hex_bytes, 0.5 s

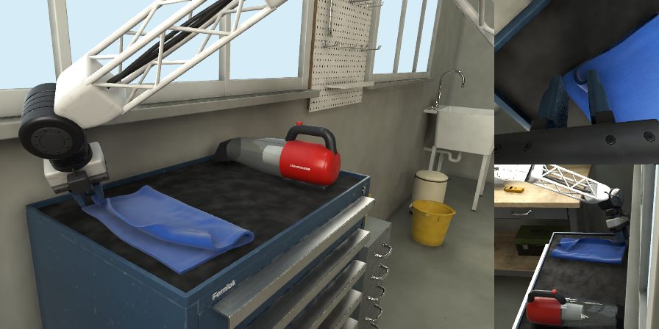R -302 267 683, 1 85 53, 92 -22 33, 25. Camera 1267, 1 28 96, 100 -3 0

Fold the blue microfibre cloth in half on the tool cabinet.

7E98296A18008008009EE
